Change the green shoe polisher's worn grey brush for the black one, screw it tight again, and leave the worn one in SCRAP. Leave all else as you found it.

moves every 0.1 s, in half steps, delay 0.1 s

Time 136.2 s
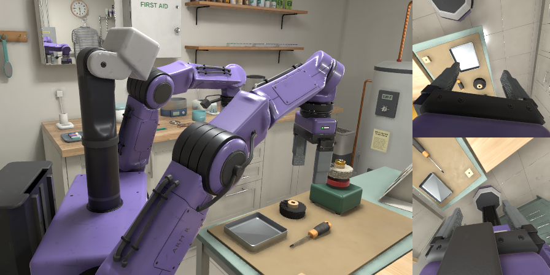C517 R558573423499600501516501401094e501544367 L520587518500600500484500599094e465531455

hold
E509501
E533504
E566509
E599514
E623517
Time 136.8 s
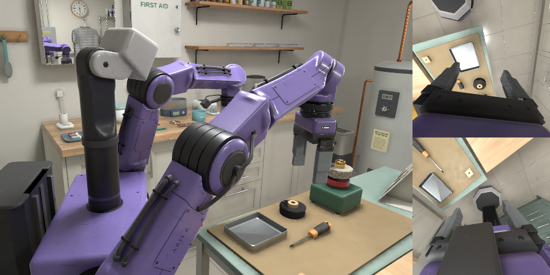C517 R558573423499600501516501401094e501544367 L520587518500600500484500599094e465531455

E635518
E633518
E616515
E585511
E549507
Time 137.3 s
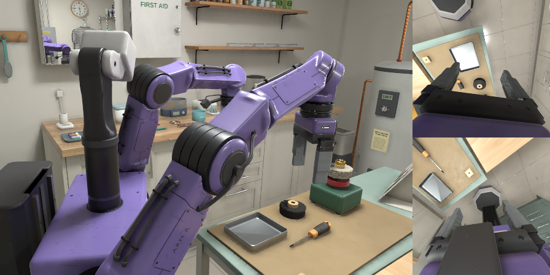C517 R558573423499600501516501401094e501544367 L520587518500600500484500599094e465531455

hold
hold
hold
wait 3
E497500
E483502
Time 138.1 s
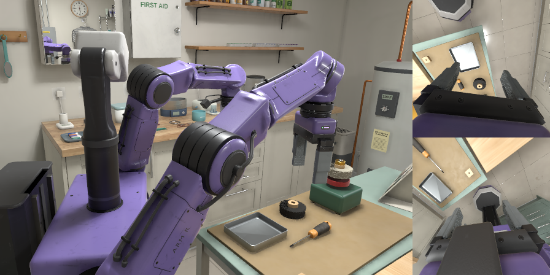C517 R558573423499600501516501401094e501544367 L520587518500600500484500599094e465531455

E459505
E429508
E399512
E373515
E353518
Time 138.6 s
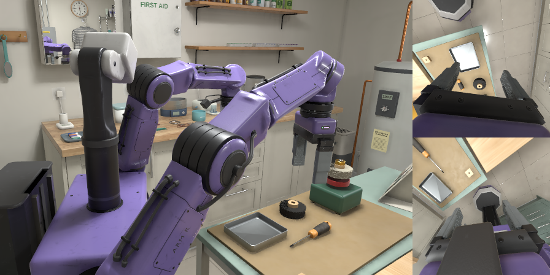C517 R558573423499600501516501401094e501544367 L520587518500600500484500599094e465531455

E341519
E336520
E340519
E352518
E371516
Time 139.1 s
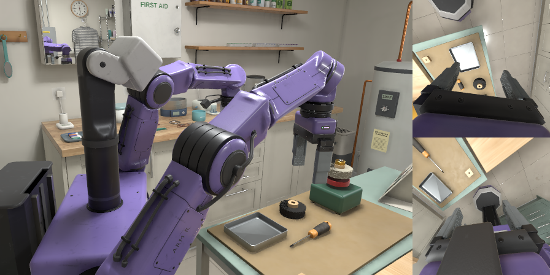C517 R558573423499600501516501401094e501544367 L520587518500600500484500599094e465531455

E397513
E428509
hold
hold
hold
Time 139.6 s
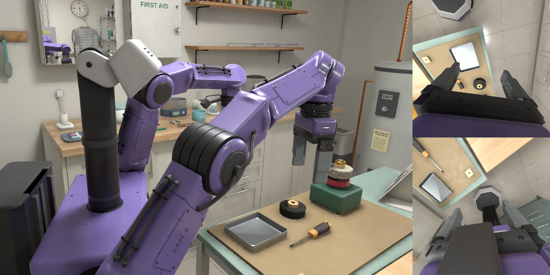C517 R558573423499600501516501401094e501544367 L520587518500600500484500599094e465531455

hold
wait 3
R500498500 L500498500
R500492500e500492500 L500492500e500492500
R500480500e500480500 L500480500e500480500
R500466500e500464500 L500466500e500466500
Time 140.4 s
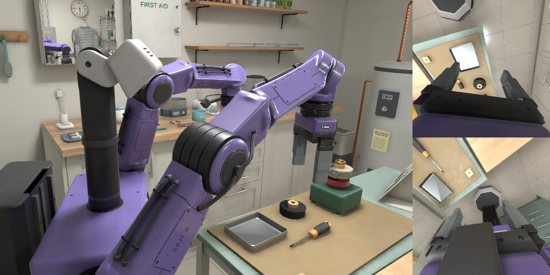C517 R558573423499600501516501401094e501544368 L520587518499600500484500599094e465531455

R500452500e500454500 L500452500e500454500
R500438500e502450502 L498438500e498446500
R500432500e504448504 L500432500e498442502
R500434500e502444502 L500434500e498442500
R500436500e502444502 L500436498e498442500
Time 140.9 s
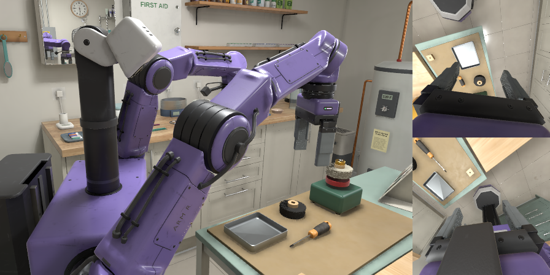C517 R558562423499600501516501401094e501536368 L520576518500600500484500599094e465522455

R500442500e500442500 L500442498e500442500
R500442500e500442500 L500442498e500442500
R500442498e498440500 L500442500e500442500
R500442498e498440500 L500442500e500442500
R498442500e500442500 L500442500e500442500
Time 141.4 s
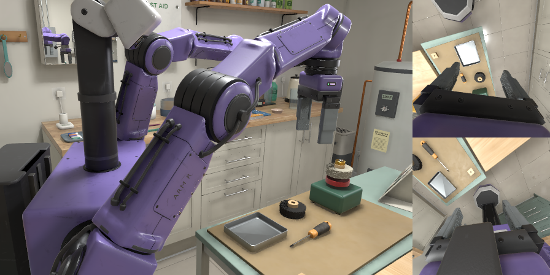C517 R558550423499600501516501401094e502525368 L520564518499600500484500599094e465510455

R498442500e500442500 L500442500e500442500
R500440500e502444500 L500442500e500442500
R500440500e500442500 L500442500e500442500
R500444500e500442500 L500444500e500442500
R500444500e500442500 L500442500e500442500
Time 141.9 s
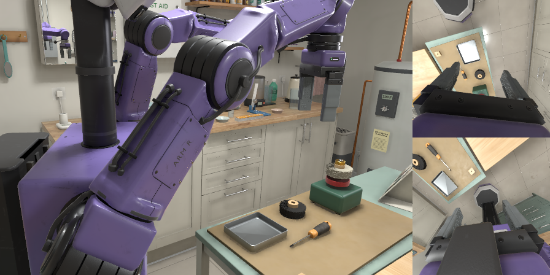C517 R558540423499600501516501401094e502513368 L520554518500600500484500599094e465499455

R500444500e500442498 L498444500e500442500
R500450500e498438496 L498450500e502442498
R500462500e496444494 L500462500e502450498
R500476498e496462496 L500476498e502466498
R500488498
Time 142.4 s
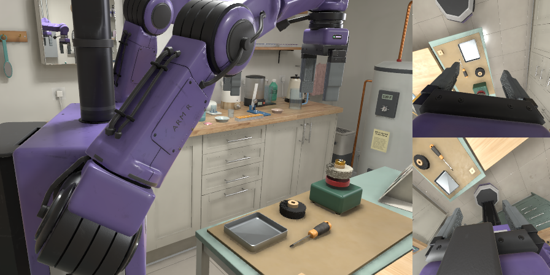C517 R558529423499600501516501401094e501502368 L520543518500600500484500599094e465488455

hold
hold
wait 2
Re510502492
Re520504484
Re526508478
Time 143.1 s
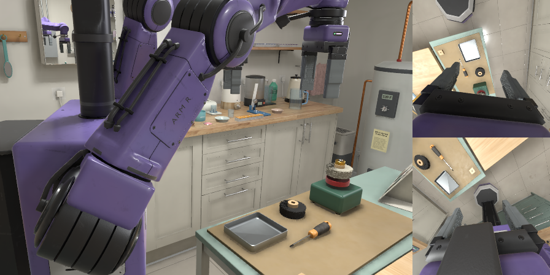C517 R558529423499600501516501401094e501499367 L520542518500600500484500599094e465486455

Re526508480
L500500500
hold
hold
hold
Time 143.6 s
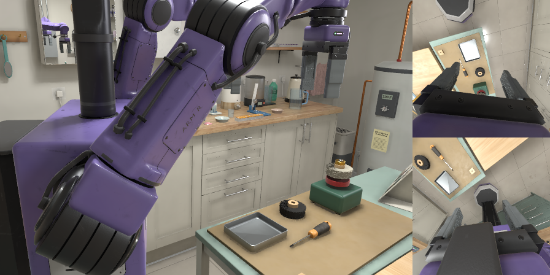C517 R558528423499600501516501401094e505500364 L520542518499600500484500599094e465486455

hold
hold
hold
B500500503
B500500508
B500500515
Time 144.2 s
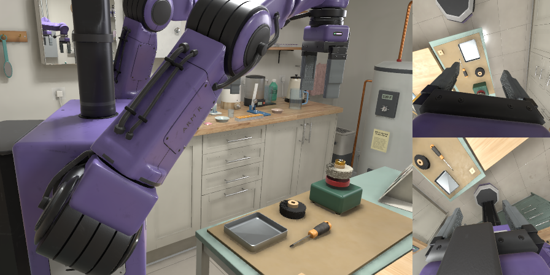C517 R558529424499600501516501401094e505500364 L519542518499600500483500599094e465486455

B500500521
L498500502 B500500527
B500500532
R500500502 B500500537
B500500542
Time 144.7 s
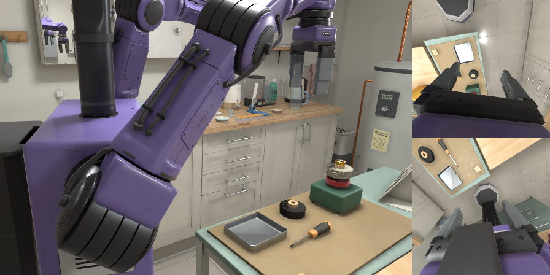C517 R555528435499600501526501403094e508500370 L507542526499600500474500597094e460486457

R498500502 L498500502 B500500548
B500500553
B500500558
R498498501 B500500562
L498498499 B500500566
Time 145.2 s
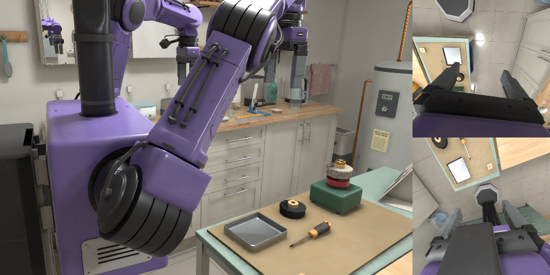C517 R545529457499600501544501410094e512500383 L480542537500600500456500590094e448486460

L498498499 B500500569
B500500572
B500500576
B500500579
R497500501 B500500581
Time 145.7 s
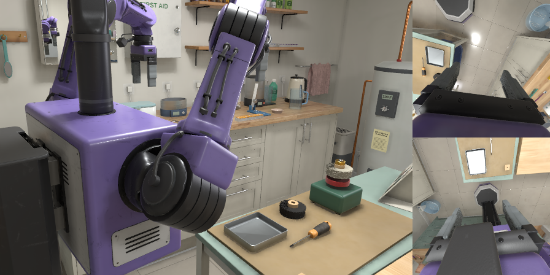C517 R525528484499600500567501425094e512501403 L441542543500600500433500575094e431486460

L498500499 B500500582
B500500584
B500500586
B500500586
B500500586
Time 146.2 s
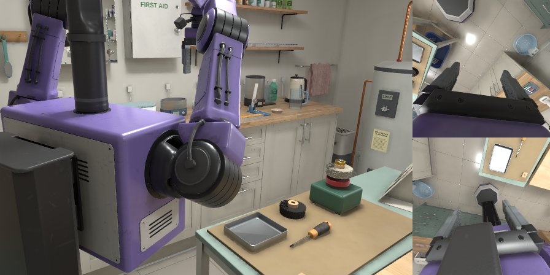C517 R493529507499600500587501450094e506501426 L395542537500600499413500550094e412486455

B500500586
B500500586
B500500585
B500500583
B500500581
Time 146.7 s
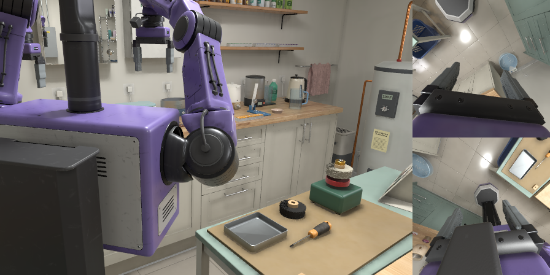C517 R455529518499600499598501480094e493501446 L353542516500600499402500520094e395486444

B500500579
B500500577
B500500574
B500500570
B500500566
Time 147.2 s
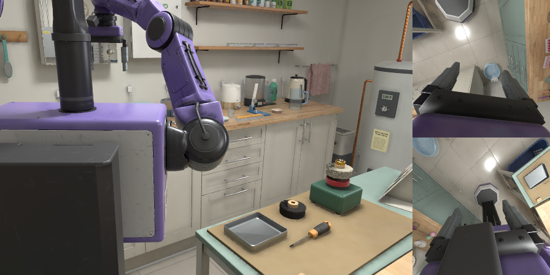C517 R419529518499600499600501509094e476501460 L322542486500600500400500491094e383486429

B500500562
B500500557
R502500500 B500500553
B500500548
B500500543
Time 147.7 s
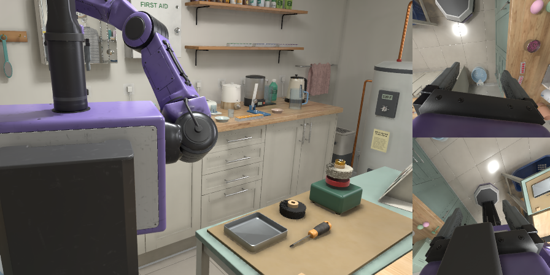C517 R395528512499600499596501529094e461501467 L307542461500600500404500471094e377486415

R504500501 L502500502 B500500538
B500500533
B500500527
B500500520
L501498502 B500500515
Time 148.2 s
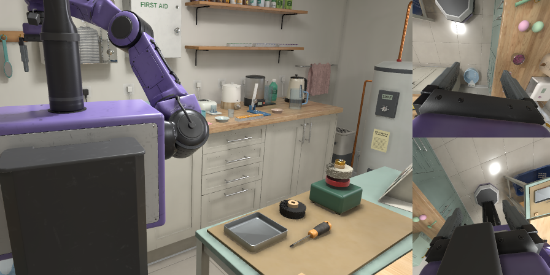C517 R380529504500600499591501542094e452500470 L299542441500600500409500458094e375486407

R503498503 L503498503 B500500509
B501500504
B507500500
B518500499
B530500499
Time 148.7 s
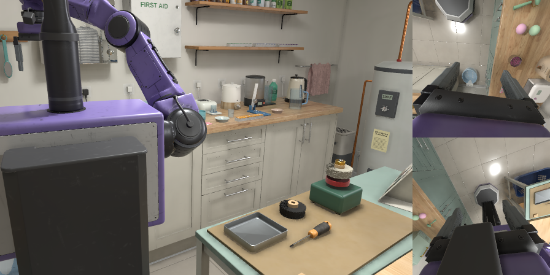C517 R377528504499600499590501544094e449500471 L297542439500600500410500456094e374486406

B540500500
B549500500
R496504507 B557500500
B563500501
B565500501
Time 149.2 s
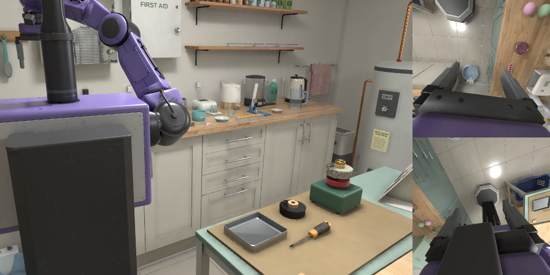C517 R367528525499600499590501544094e439500492 L287542460500600500410500456094e364486426

B565500500
B563500500
B560500501
B553500501
B545500500
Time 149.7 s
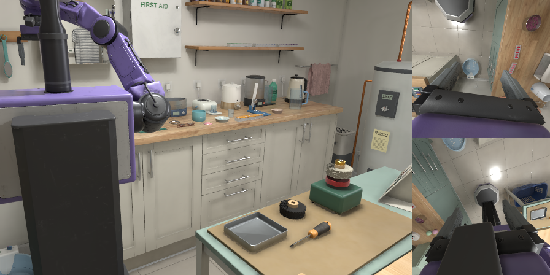C517 R349529558500600499590501545094e423500522 L270542493500600499411500455094e349486457

B535500500
B523500500
B511500500
B504500498
B505500492
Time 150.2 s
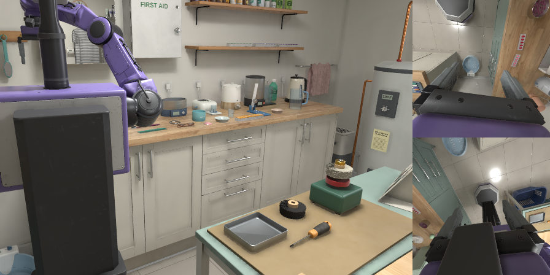C517 R343529571500600499590501545094e416500537 L264543506501600499411500455094e341486472

B510500484
B515500477
R498506514 B519500470
L499502512 B524499462
B529499455
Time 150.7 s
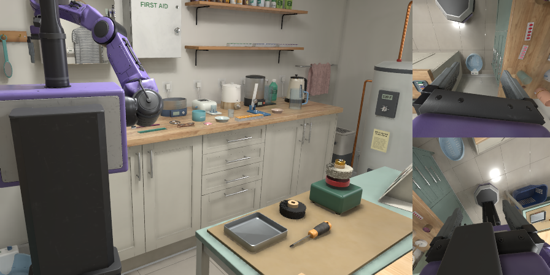C517 R348528579499600499592501539094e418500542 L265542519500600500408500461094e339486481

B533499450
R504500503 B536498445
B540498438
R503502506 B544497435
B547497430
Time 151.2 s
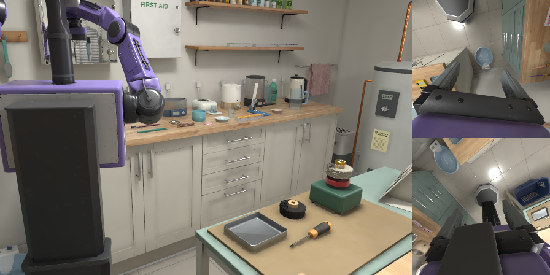C517 R368528608499600499598501518094e427500555 L273542568500600500402500482094e337486511

L504500504 B549497426
B551496424
B553496420
B554496419
B555496418
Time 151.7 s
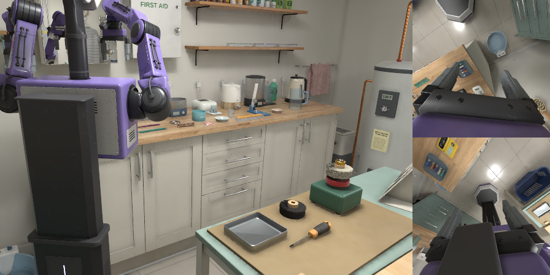C517 R398528636499600500600501491094e443500571 L297542622500600499400500508094e345486554

B555495416
L504498499 B555495416
B555495418
B555496420
B553496421
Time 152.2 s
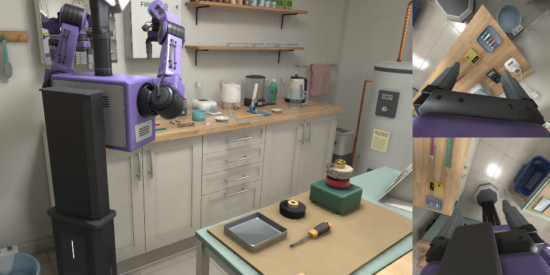C517 R449529660499600500591501458094e466500582 L349542681500600499409500542094e367486597

B551496423
B549496426
B547496430
B544497435
B541497440
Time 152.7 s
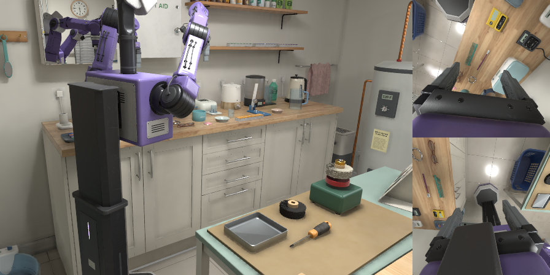C517 R494529665499600500575501434094e488500585 L404542714500600499425500566094e399486628

B537497445
B533497450
L495498497 B529498458
B525498465
B521499471
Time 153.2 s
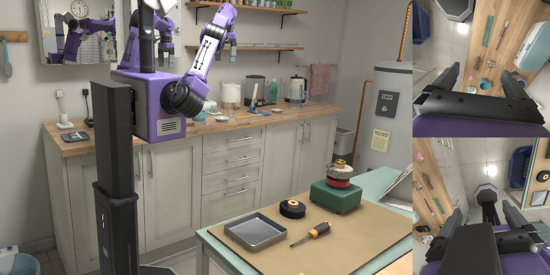C517 R525529661499600500561501421094e505500584 L446542727499600500439500579094e426486644

R496498500 B516499477
B511499484
R493498501 L494500499 B506499490
hold
hold
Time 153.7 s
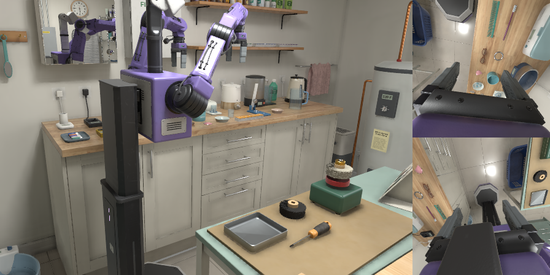C517 R535529659499600500556501417094e511500583 L461542729499600500444500583094e437486649

hold
hold
hold
hold
hold
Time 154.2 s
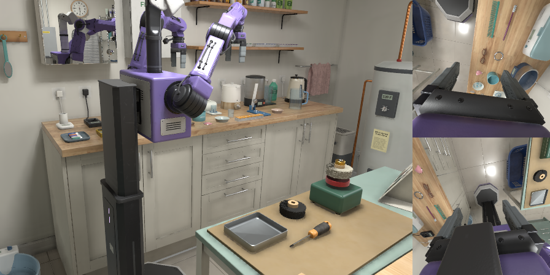C517 R535528659499600500555501417094e511500583 L460542729500600500444500583094e437486649

hold
B500500500
B504500500
B511500500
B520500502
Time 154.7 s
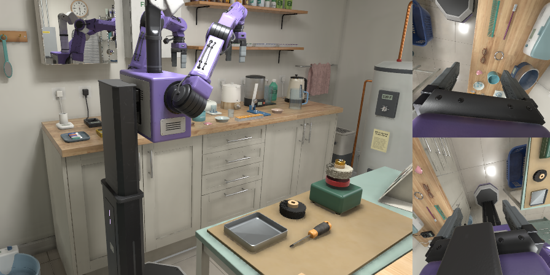C517 R535528658499600501555501416094e512500583 L462542729500600500445500584094e438486649

B529500505
B538501507
B546501508
B552501506
B558501505
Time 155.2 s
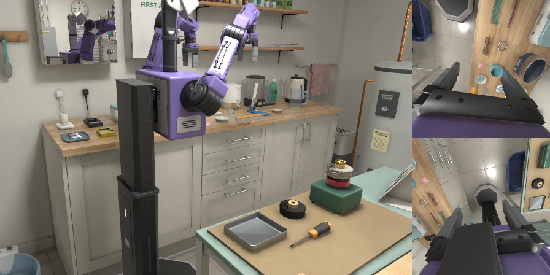C517 R552528669499600501555501416094e526500592 L479542740500600500445500584094e452486658

B563501504
B567502503
B569502502
B570501500
B569501498
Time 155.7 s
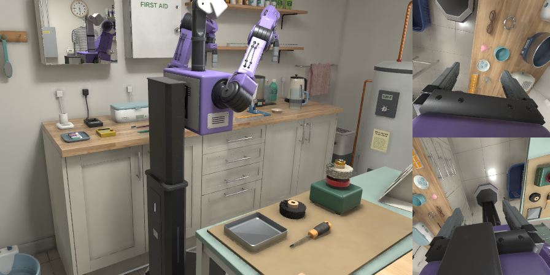C517 R578528687499600501555501417094e555500611 L504542757500600500445500583094e481486677

B568501499
B565501499
B561501498
B556501498
B550501498
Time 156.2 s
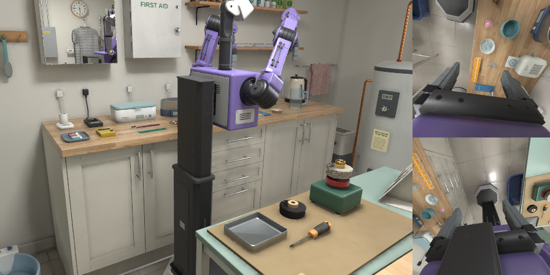C517 R611529709499600500555501417094e584500631 L537543779499600500445500583094e510486697

B543501498
B535501497
B526501497
B517501498
B508501498
